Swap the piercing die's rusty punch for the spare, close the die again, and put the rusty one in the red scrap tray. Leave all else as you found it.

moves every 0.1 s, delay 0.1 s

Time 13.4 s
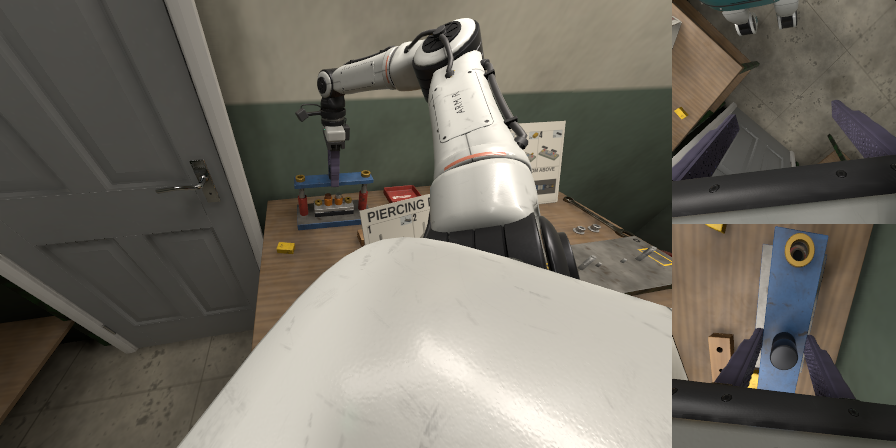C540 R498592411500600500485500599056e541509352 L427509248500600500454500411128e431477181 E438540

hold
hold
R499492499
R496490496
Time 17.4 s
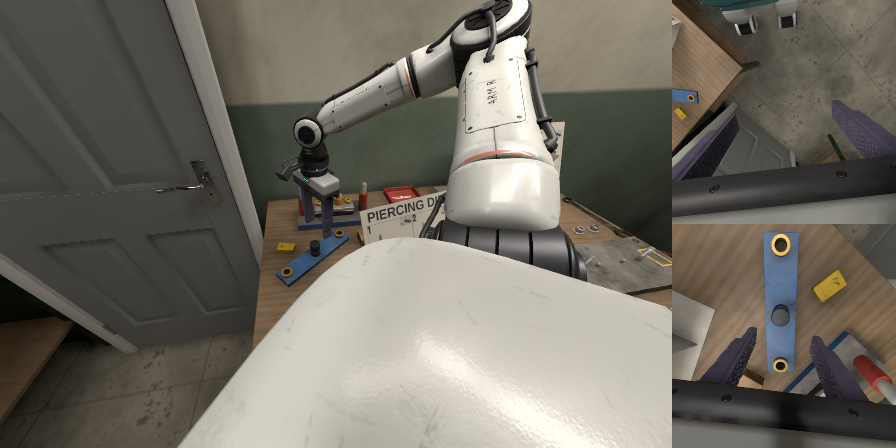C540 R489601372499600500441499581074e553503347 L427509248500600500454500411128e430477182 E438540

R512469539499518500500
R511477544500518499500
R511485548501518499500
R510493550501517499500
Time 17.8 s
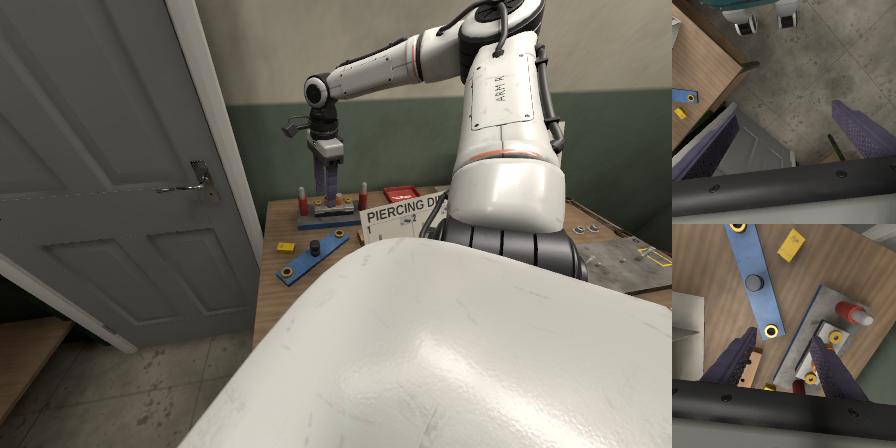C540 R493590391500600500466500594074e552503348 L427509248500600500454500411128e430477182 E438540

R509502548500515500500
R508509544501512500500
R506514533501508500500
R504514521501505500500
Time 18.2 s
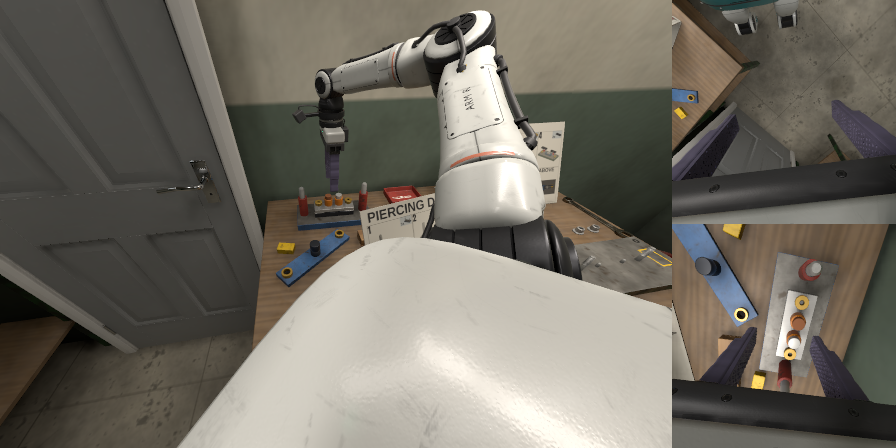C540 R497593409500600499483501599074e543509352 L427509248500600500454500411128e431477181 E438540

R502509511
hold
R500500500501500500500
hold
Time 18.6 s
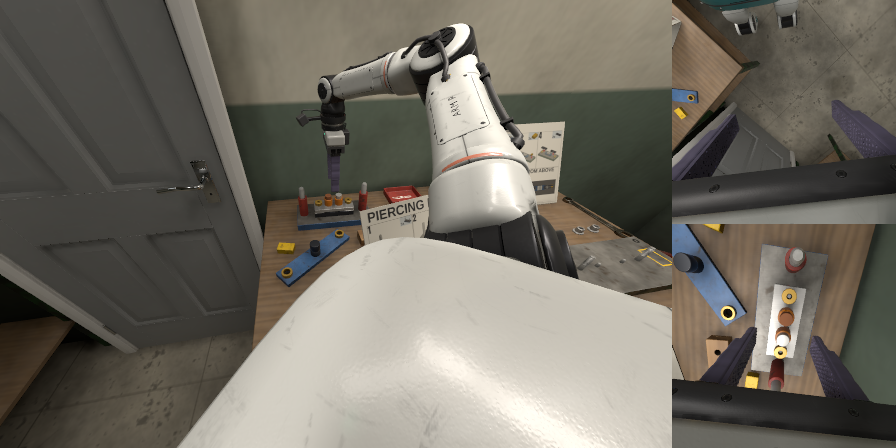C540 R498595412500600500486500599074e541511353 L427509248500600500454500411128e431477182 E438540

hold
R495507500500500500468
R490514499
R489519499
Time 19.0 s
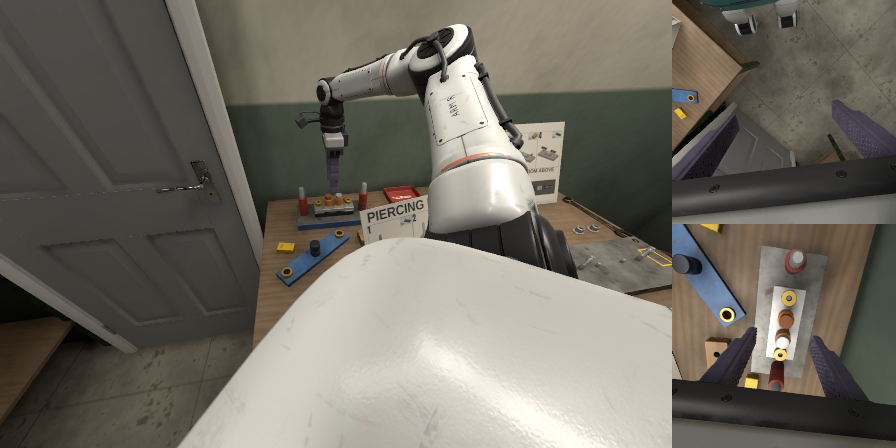C540 R495598412500600500486500599074e539512354 L427509248500600500454500411128e430477182 E438540

R491521499
R495521499
R498518500
R500511500
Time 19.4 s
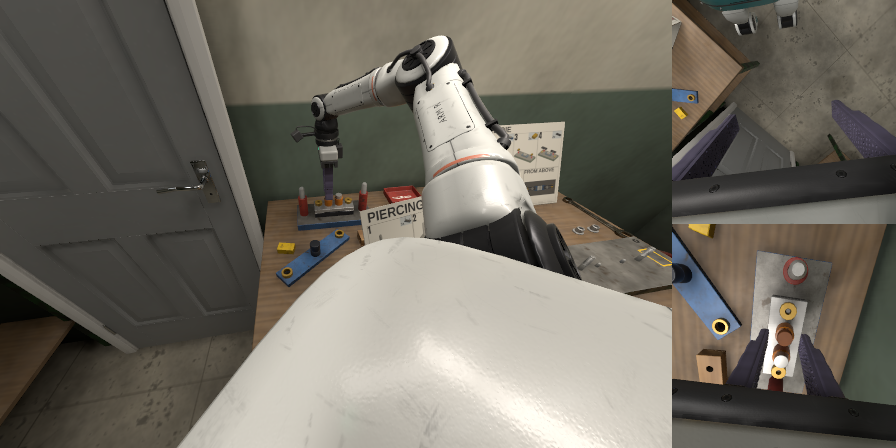C540 R493607411500600500486500599042e536515355 L427509248500600500454500411128e431477182 E438540

hold
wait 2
R500500500500500500460
R500500500500500500460
R500500500500500500460
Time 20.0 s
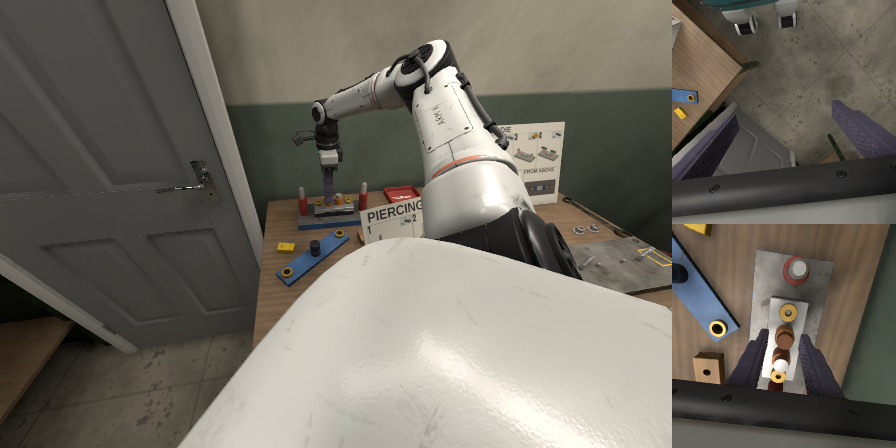C540 R493607411500600500486500599042e536515355 L427509248500600500454500411128e431477182 E438540

hold
R500500500500500500470
hold
R500499500
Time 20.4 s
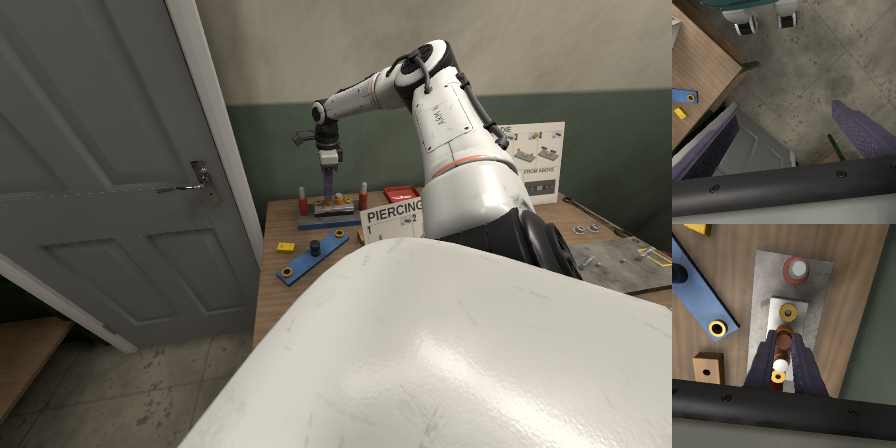C540 R493607411500600500486500599021e536515355 L427509248500600500454500411128e431477182 E438540

R500492500
R500483500
R500475500e501488495
R500471500
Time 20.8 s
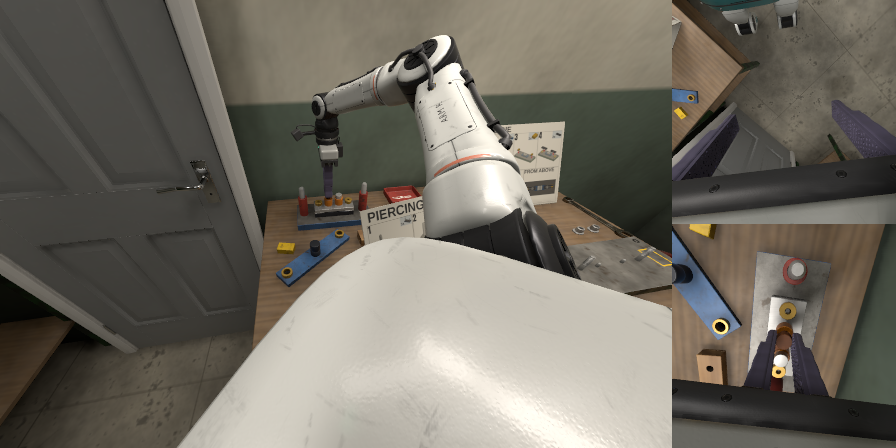C540 R493601411500600500486500599021e537512354 L427509248500600500454500411128e430477182 E438540

R499473500
R500479500
R500488500
hold
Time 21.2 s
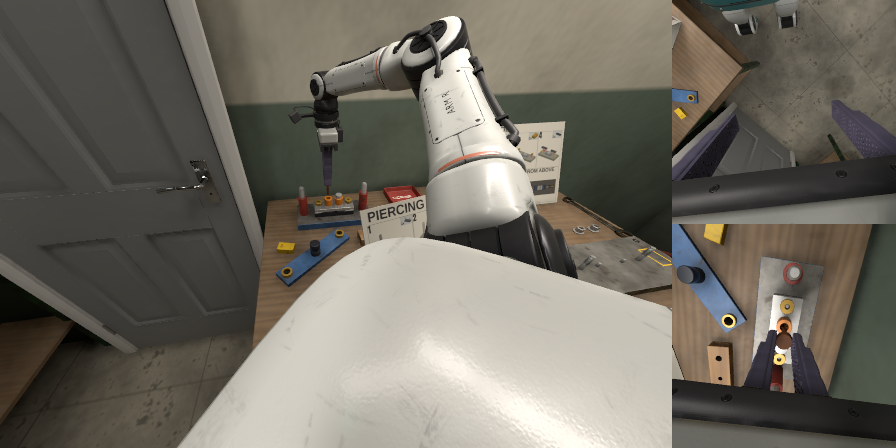C540 R493592411500600500486500599021e537509353 L427509248500600500454500411128e431477182 E438540

hold
hold
R505496495
R512492489
R521492483500499500500
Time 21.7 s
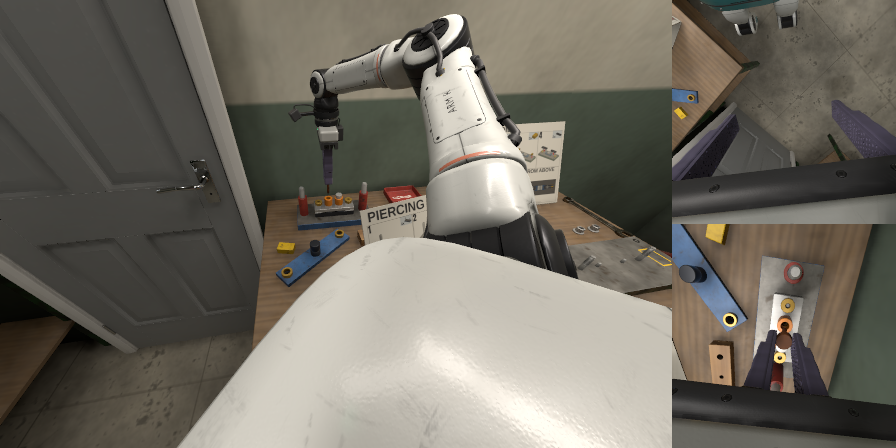C540 R495591410500600500486500599021e542507351 L427509248500600500454500411128e431477182 E438540

R529496478
R535504475499498500500e544498487
R539511474e541497484
R541517476499498499500e535495482
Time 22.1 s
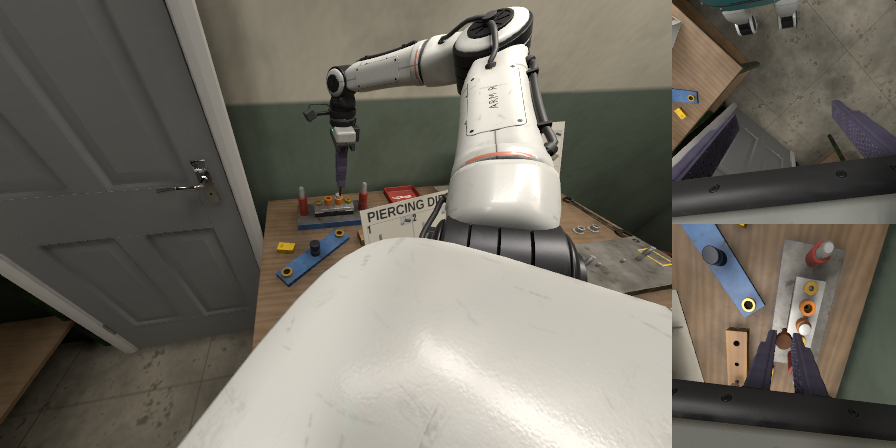C540 R507591401499600501483499599021e561506346 L427509248500600500454500411128e431477182 E438540

R541520480499498499500e527492482
R541521481499498499500
R541520481500498499500
R538518482
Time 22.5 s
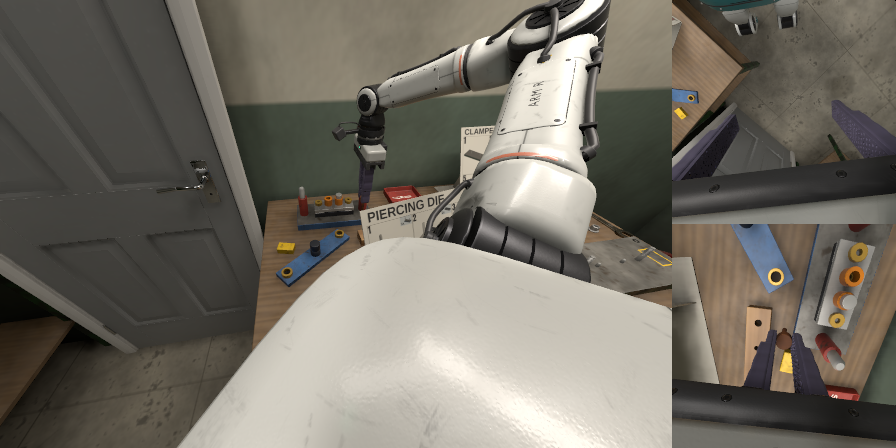C540 R525599392499600500480500598021e572502338 L427509248500600500454500411128e431477182 E438540

R533515483499499500500
R524514486
R516512491500499499500
R508507496
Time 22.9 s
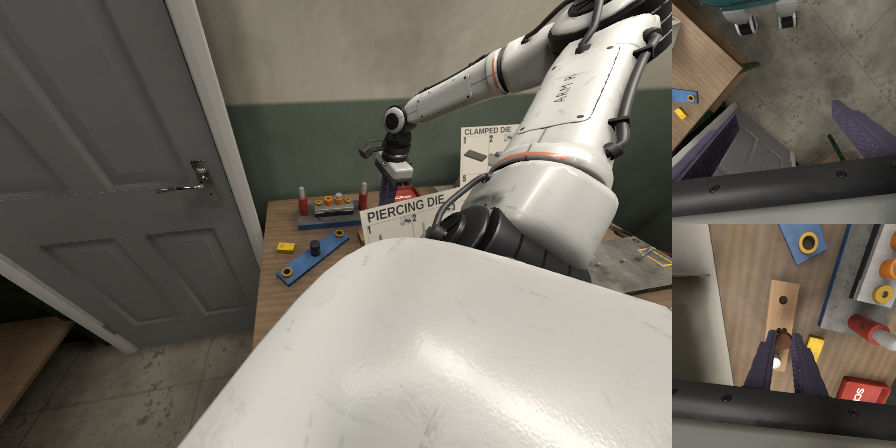C540 R538606385499600500479500598021e576500333 L427509248500600500454500411128e430477182 E438540

hold
R500500500
hold
R500501500
R500506500
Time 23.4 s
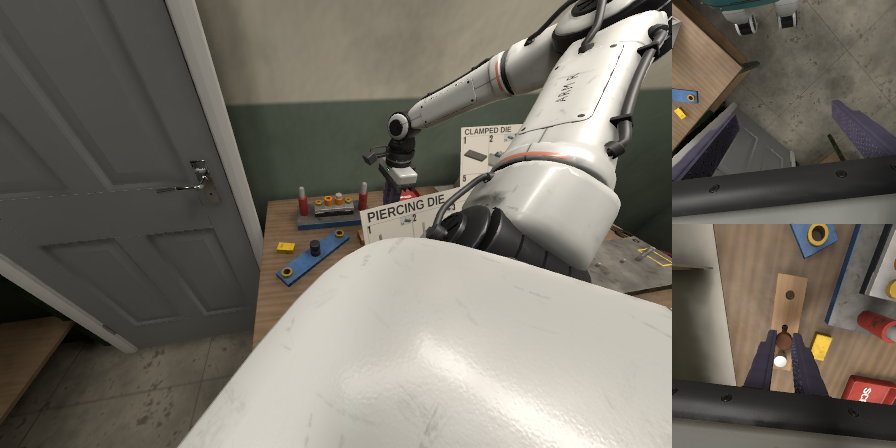C540 R539607385500600500478500598021e576500333 L427509248500600500454500411128e431477182 E438540

R500512501
R500514501
R500514500
R500514500
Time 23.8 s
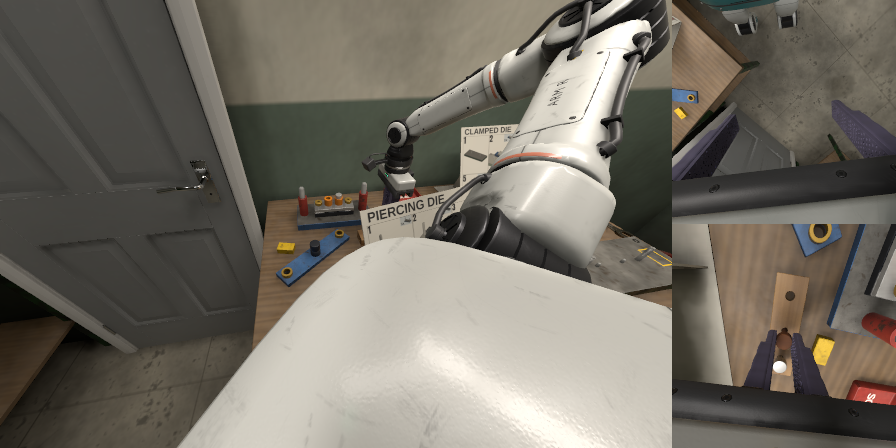C540 R539613385500600500478500598021e575502335 L427509248500600500454500411128e431477182 E438540

R500513500
R500508500
hold
hold
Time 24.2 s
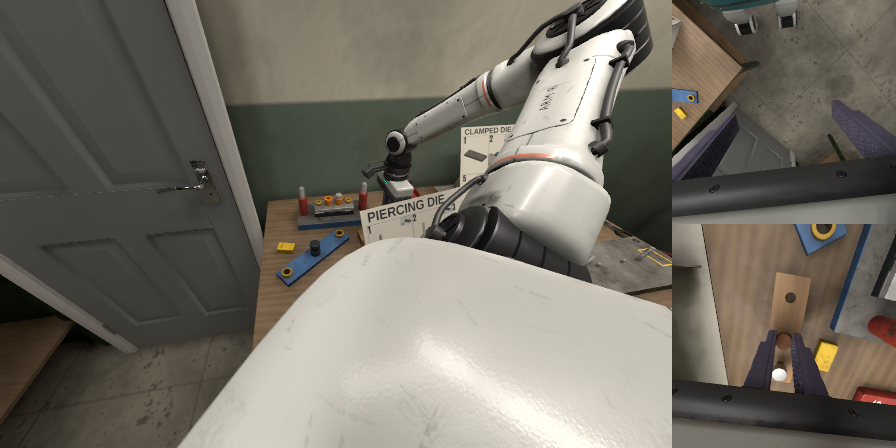C540 R539617385500600500478500598021e575504336 L427509248500600500454500411128e431477182 E438540

R500501500500500500523
hold
hold
hold
hold
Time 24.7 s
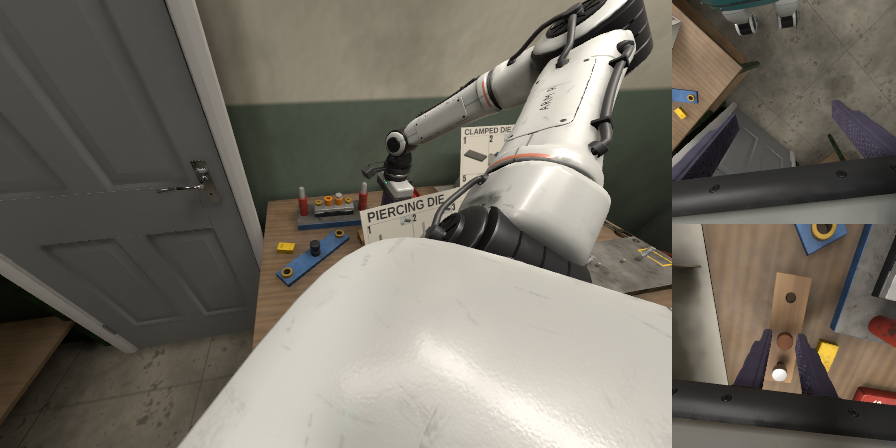C540 R539617385500600500478500598044e575504336 L427509248500600500454500411128e431477182 E438540

hold
R504499501
R510499503
R516499504
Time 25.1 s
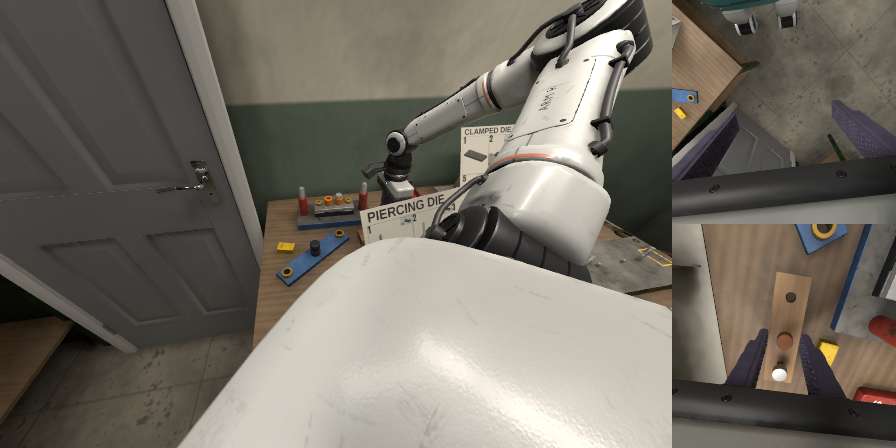C540 R540617385500600500478500598044e576504336 L427509248500600500454500411128e431477182 E438540

R521500504
R522500505
R519500504
R513500503
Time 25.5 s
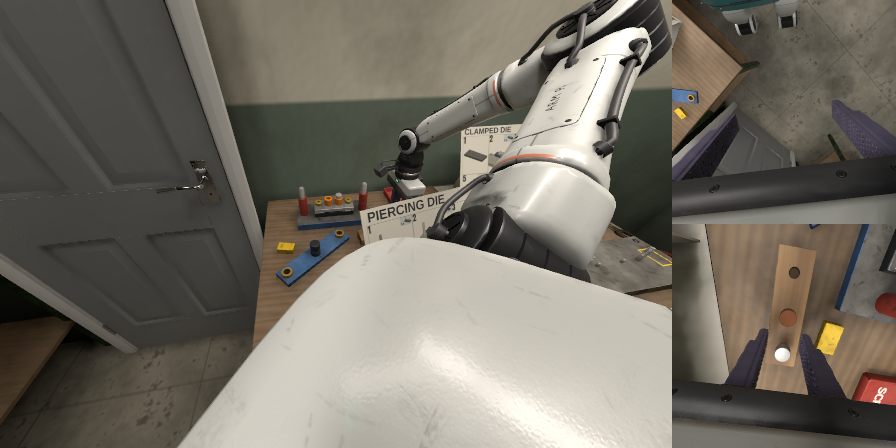C540 R549617387500600500478500598044e578504334 L427509248500600500454500411128e431477182 E438540

hold
hold
hold
R500500500500500500460
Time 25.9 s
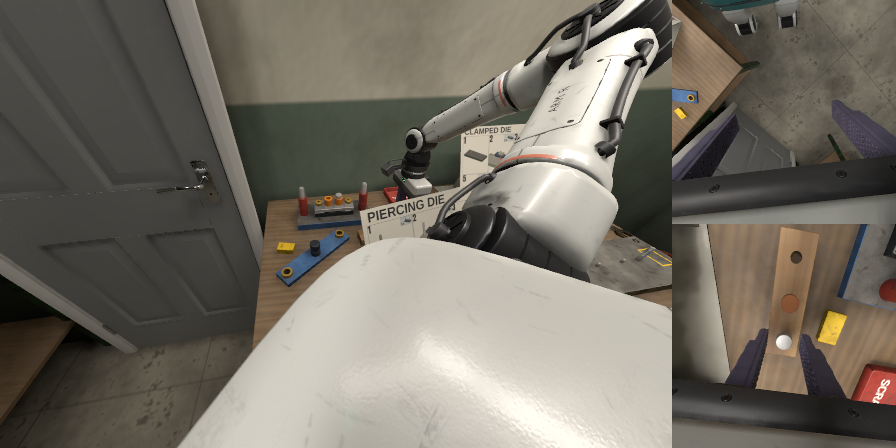C540 R551617388500600500478500598044e578504334 L427509248500600500454500411128e431477182 E438540

R500500500500500500460
R500500500500500500460
hold
R500500500500500500467
hold
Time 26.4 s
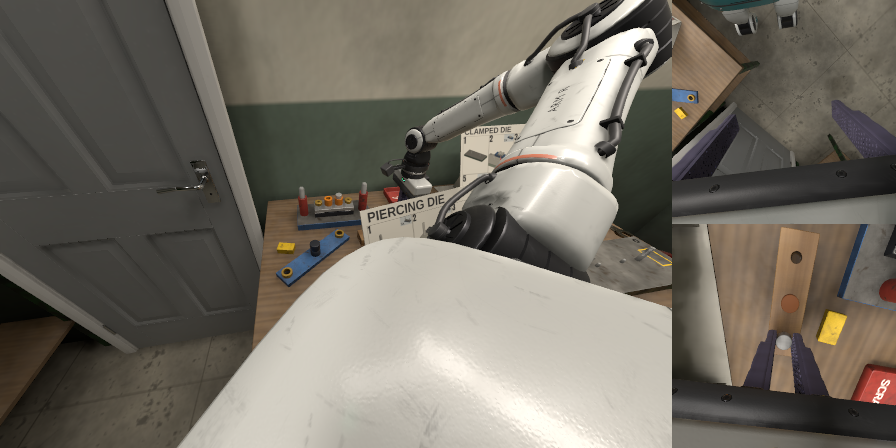C540 R551617388500600500478500598021e578504334 L427509248500600500454500411128e431477182 E438540

R500495500
R500485500
R500478500
R500477499
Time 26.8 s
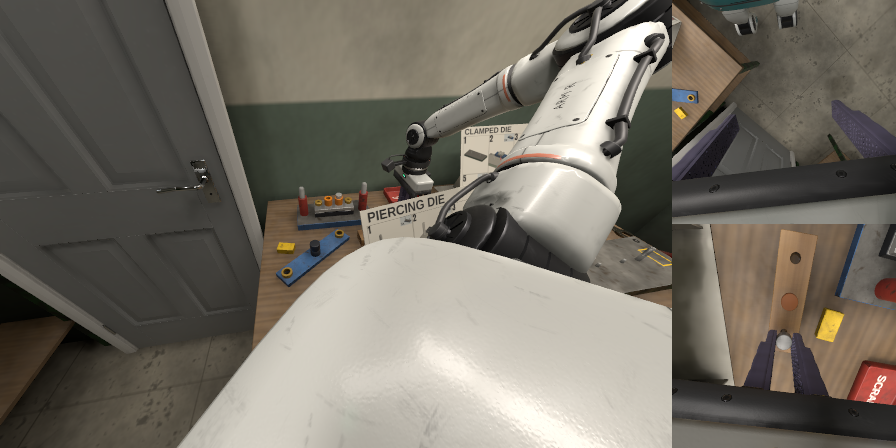C540 R551611388500600501478499598021e579502331 L427509248500600500454500411128e431477182 E438540

R500482499
hold
hold
hold
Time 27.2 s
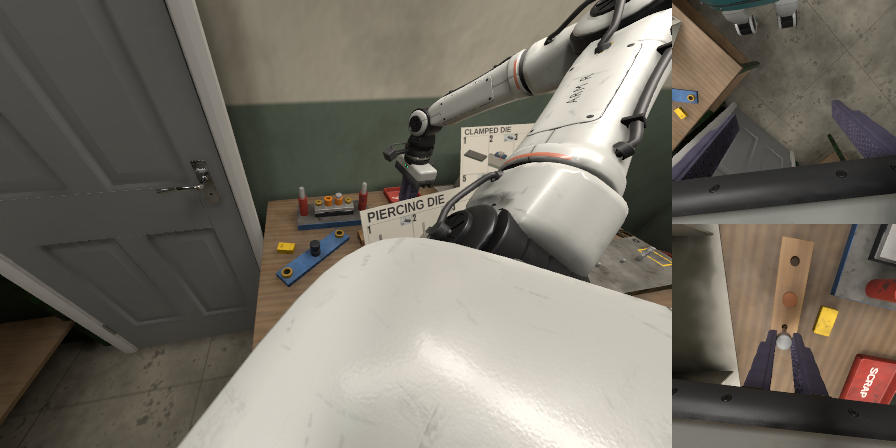C540 R551607387500600500478500598021e579500330 L427509248500600500454500411128e431477182 E438540

hold
R497491503
R492482506
R482478511500501500500
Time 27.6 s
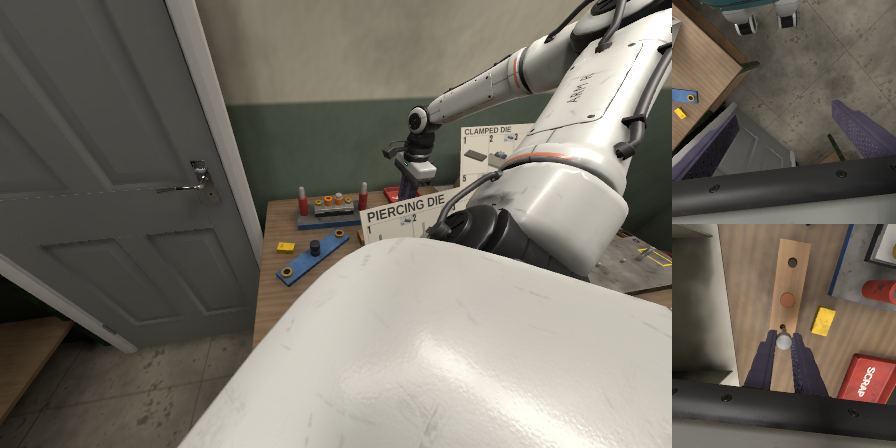C540 R550603389500600500478500598021e579499329 L427509248500600500454500411128e431477182 E438540

R472478517
R463480520499501500500
R457482520500502500500e478507522
R453485518500502500500
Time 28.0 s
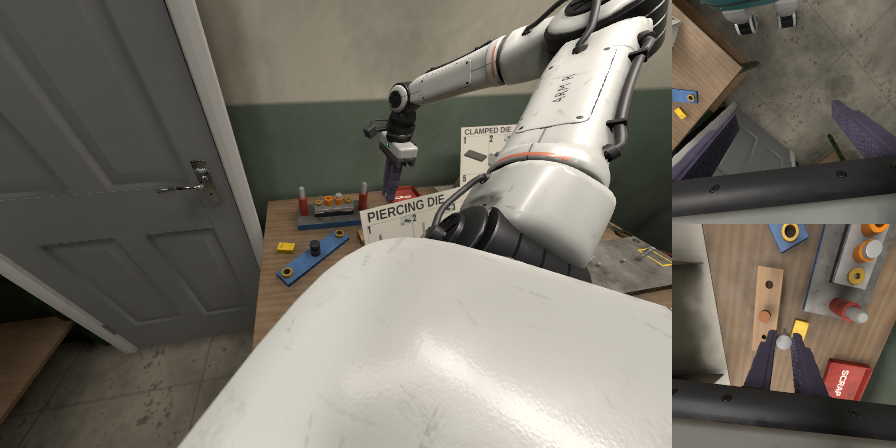C540 R534594397500600500481501598021e572501337 L427509248500600500454500411128e431477182 E438540

R452486516501502500500
R451487515501502501500
R451488515501502501500e468507519
R452491517e460503518
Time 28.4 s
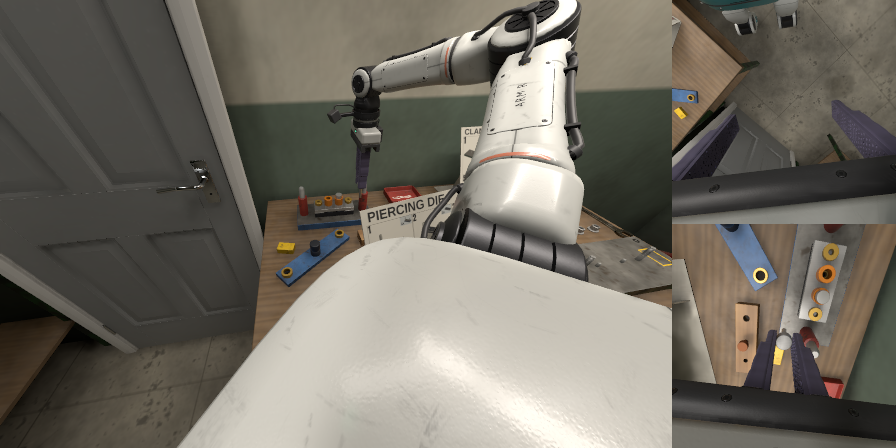C540 R513588403501600500484501599021e559506346 L427509248500600500454500411128e431477182 E438540

R452495518501501501500e455501515
R457503517
R463511516501501501500
R477517511
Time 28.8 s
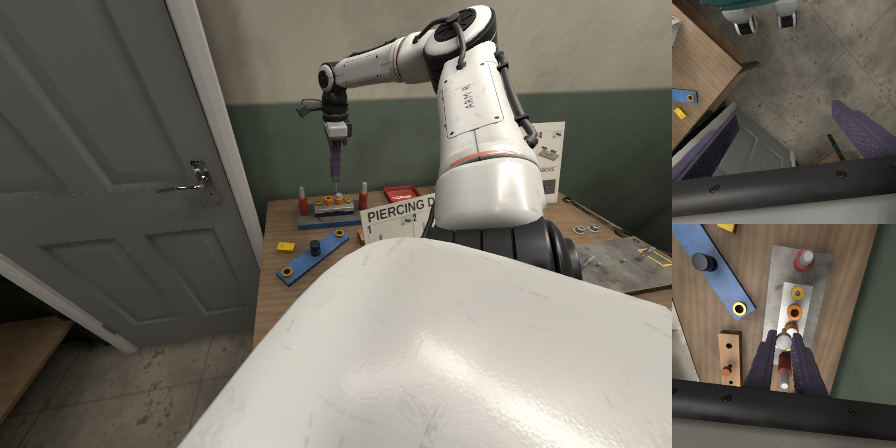C540 R496590410501600499486501599021e540508352 L427509248500600500454500411128e431477182 E438540

R490519505
R497512502
hold
hold
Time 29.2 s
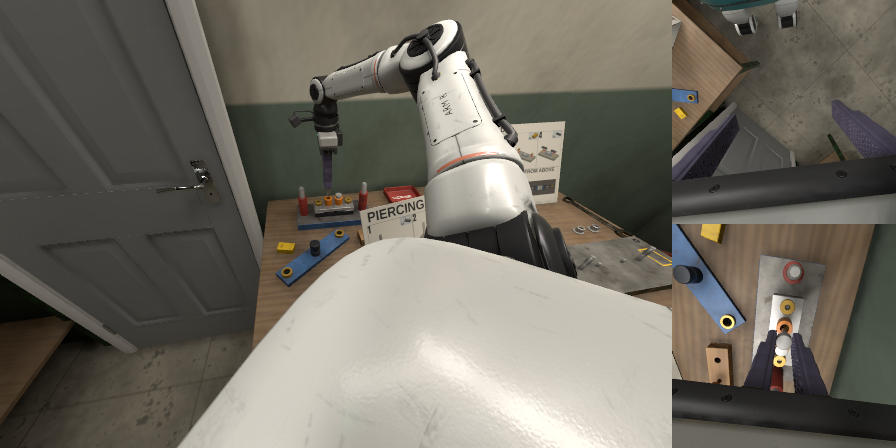C540 R493595411500600500486500599021e537510353 L427509248500600500454500411128e431477182 E438540

hold
R500506501
R500513501
R500514500
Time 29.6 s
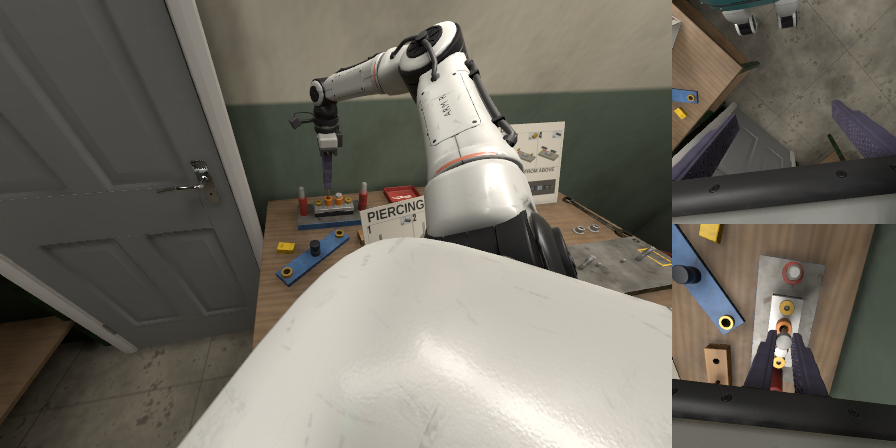C540 R493598412500600500486500599021e537511354 L427509248500600500454500411128e431477182 E438540

R500511500
R500510500
R500510500
R500506500
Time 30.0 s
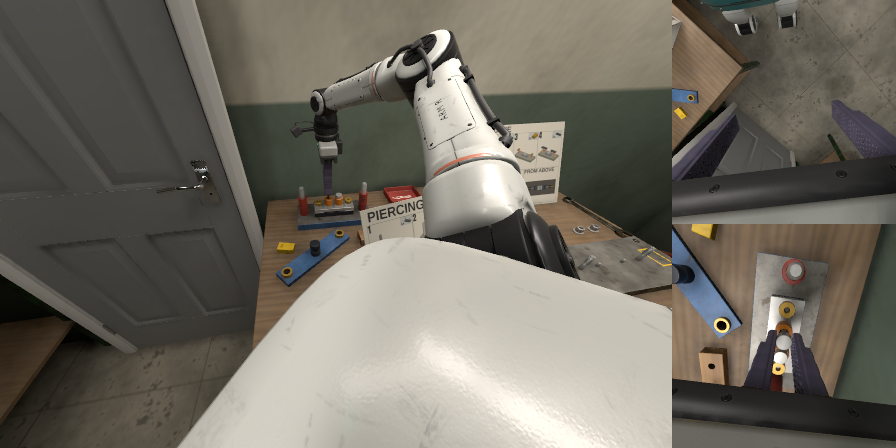C540 R493603411500600500486500599021e536513354 L427509248500600500454500411128e431477182 E438540

hold
R500500500
hold
R500501500
R500504500
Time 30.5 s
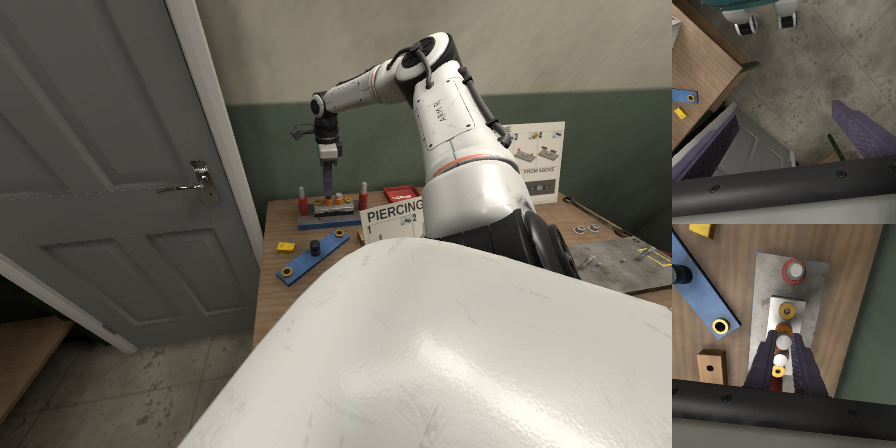C540 R493603412500600500486500599021e536513354 L427509248500600500454500411128e431477182 E438540

R500508500
R500510500
R500510500
R500506500
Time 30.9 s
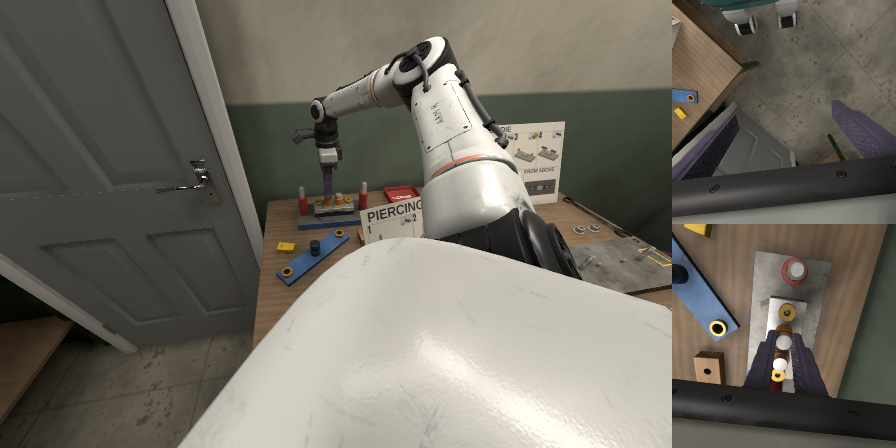C540 R493607412500600500486500599021e536515355 L427509248500600500454500411128e431477182 E438540

hold
hold
R500502500500500500540
R500502500500500500540
R500502500500500500540
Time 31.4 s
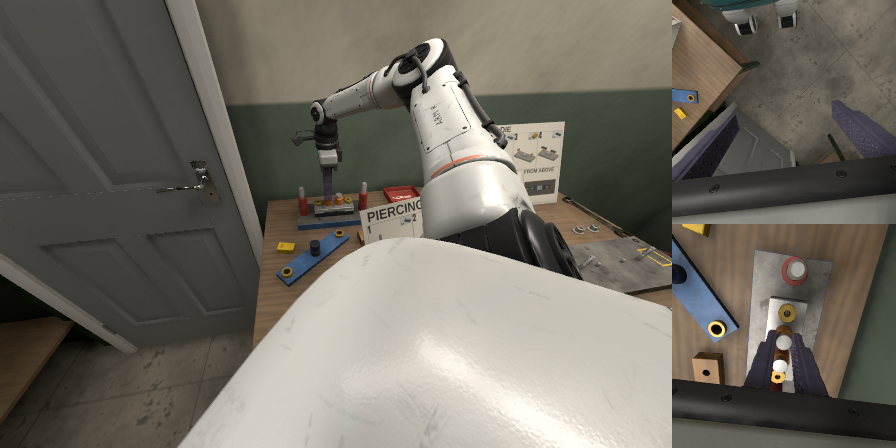C540 R493608412500600500486500599033e535515355 L427509248500600500454500411128e431477182 E438540

R500501500500500500540
R500500500500500500523
hold
hold
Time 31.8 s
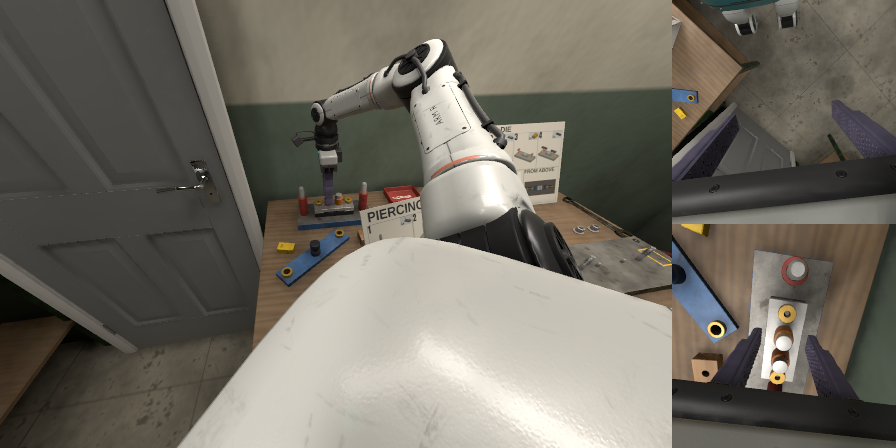C540 R493608412500600500486500599075e535515355 L427509248500600500454500411128e431477182 E438540

hold
R500498500
R500489500
R500481497500499500500
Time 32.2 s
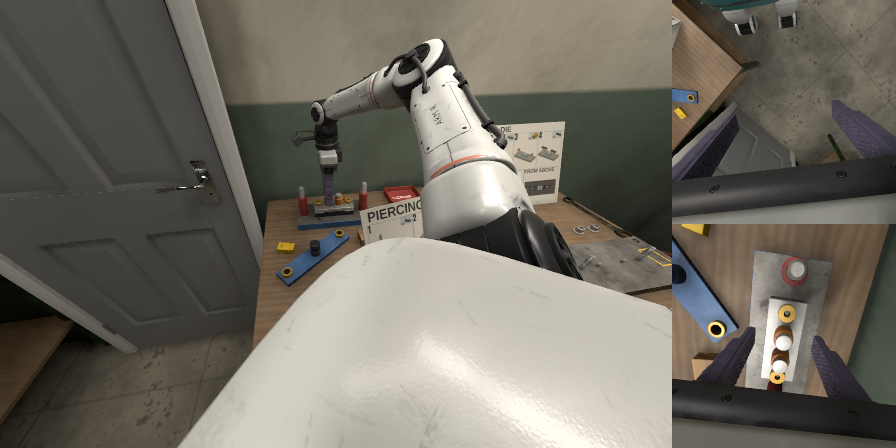C540 R493606411500600500486500599078e536514355 L427509248500600500454500411128e431477182 E438540

R497477485500495500500
R494479471500490500500
R493488462500485500500e519483491
R493499458499482500500
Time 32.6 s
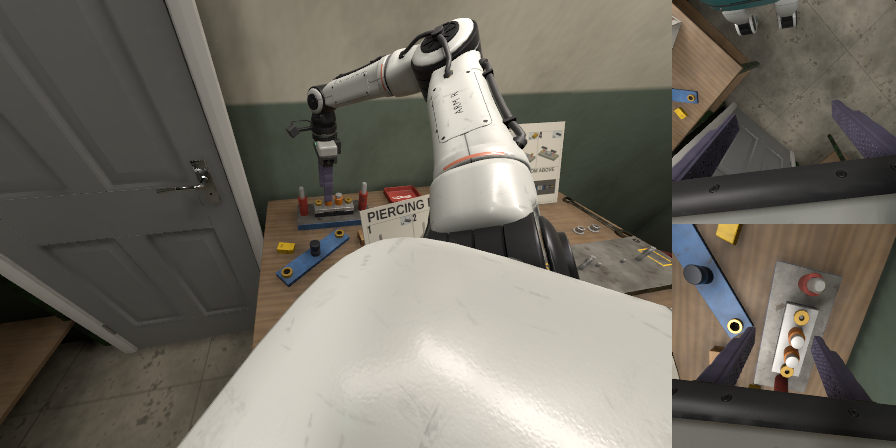C540 R491598401500600501472499596078e543508351 L427509248500600500454500411128e431477182 E438540

R493507459499482500500
R493510462499482500500
R494511462499481500500
R493512462499481500500
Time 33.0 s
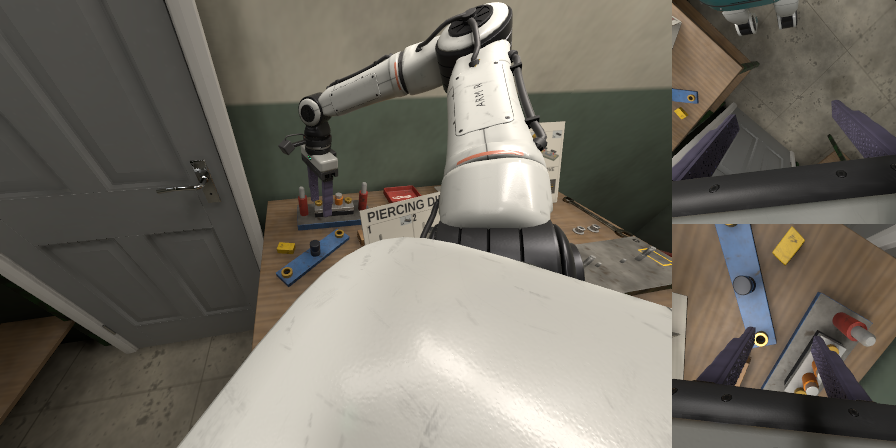C540 R488602383500600500446499584078e549506349 L427509248500600500454500411128e431477182 E438540

R493512461500483500500
R493511461500485500500e498495498
R495510468499488500500e497495498
R497509477499493500500e496498500
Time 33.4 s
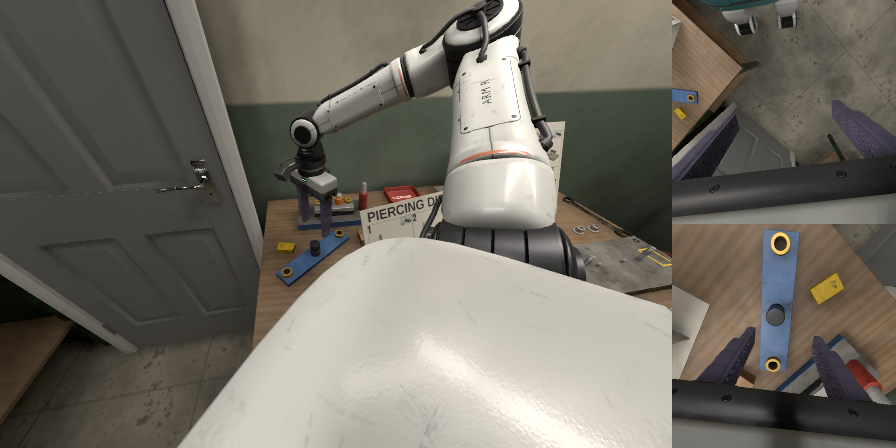C540 R485607368500600501428499570078e549504349 L427509248500600500454500411128e431477182 E438540

R498506488499497500500
hold
hold
hold
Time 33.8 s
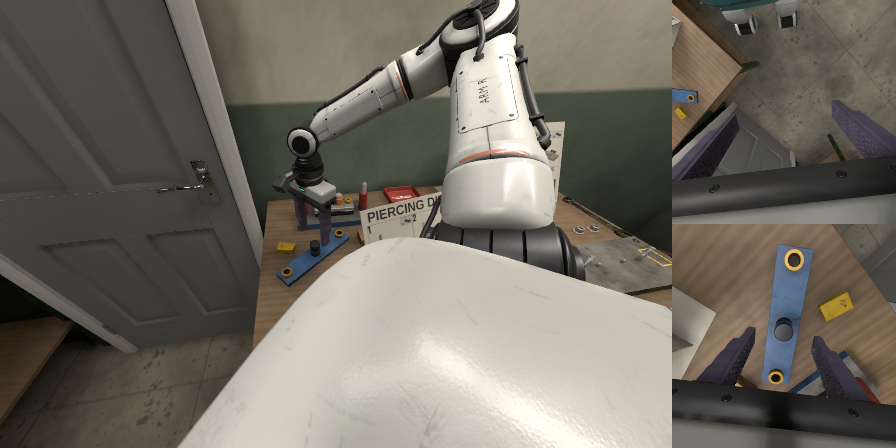C540 R485608364500600500426500568078e548504349 L427509248500600500454500411128e431477182 E438540

R500507500
R500515499
R500523499
R500527500
